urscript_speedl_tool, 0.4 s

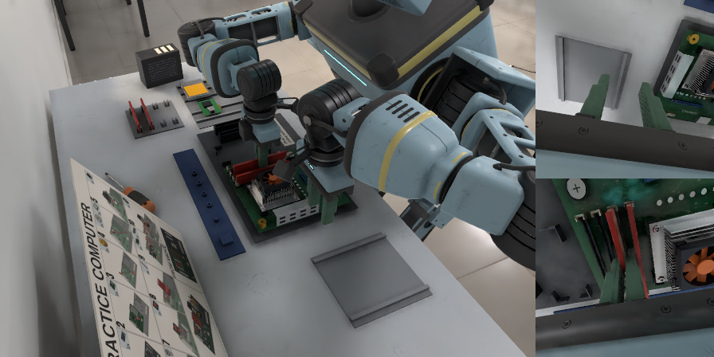R -26 663 811, 0 100 0, 40 0 -92, 5. L 83 569 560, 0 100 1, -40 -1 91, 39. Base. Camera 732, -1 66 75, 100 2 0

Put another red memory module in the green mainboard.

speedl(in_tool([-0.001, -0.001, 0.003, 0.00, 0.00, 0.00]), a=5) # right
rq_move(245) # right
speedl(in_tool([0.000, 0.000, 0.000, 0.00, 0.00, 0.00]), a=5) # left
rq_move(165) # left
set_base([0.000, 0.000, 0.000])
